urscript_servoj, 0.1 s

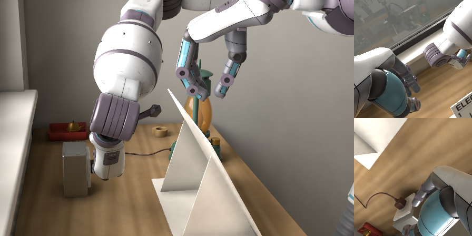R joints 107 16 -121 84 74 -101 -25, 689 -183 155, 8 -99 -13, -1 13 -99, 26, tips 21 25 153, 22 90 154, 9 54 92. L joints 129 70 -105 133 77 -59 55, 560 186 394, -5 -16 -99, -96 28 0, 10, tips 21 -43 153, 33 -73 155, 9 -73 154. Torso joints 524. Base. Camera 874 940 598, -30 -90 -30, -95 31 3
servoj([1.8617, 0.2804, -2.1045, 1.4617, 1.2878, -1.7595, -0.4281]) # right
rq_move(198) # right
set_thumb([0.021, 0.025, 0.153]) # right
set_index([0.022, 0.090, 0.154]) # right
set_middle([0.009, 0.054, 0.092]) # right
servoj([2.2522, 1.2135, -1.8245, 2.3137, 1.3450, -1.0212, 0.9682]) # left
rq_move(234) # left
set_thumb([0.021, -0.043, 0.153]) # left
set_index([0.033, -0.073, 0.155]) # left
set_middle([0.009, -0.073, 0.154]) # left
set_torso([0.524])
set_base([0.000, 0.000, 0.0000])

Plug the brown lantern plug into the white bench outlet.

servoj([1.8687, 0.2708, -2.1005, 1.4557, 1.2999, -1.7717, -0.4302]) # right
set_thumb([0.021, 0.026, 0.153]) # right
servoj([2.2510, 1.2125, -1.8254, 2.3127, 1.3442, -1.0203, 0.9686]) # left
rq_move(233) # left
set_index([0.034, -0.073, 0.154]) # left
set_base([0.000, 0.000, 0.0003])
